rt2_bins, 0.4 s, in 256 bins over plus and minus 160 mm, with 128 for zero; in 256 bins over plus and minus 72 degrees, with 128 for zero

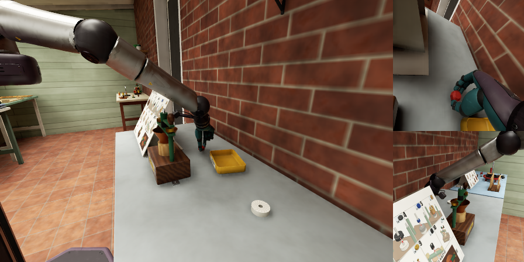R 634 -273 31, -1 0 -100, 85 53 0, 22, tips 15 28 124, 24 65 125, 6 66 125, -10 43 56, -22 42 51. Base. Camera 93 -791 348, 67 68 -31, 71 -71 -2

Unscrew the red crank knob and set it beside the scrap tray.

0 128 128 125 128 128 128 178 128 117 130 130 136 129 127 136 130 128 128 128 128 128 128 128 128 128
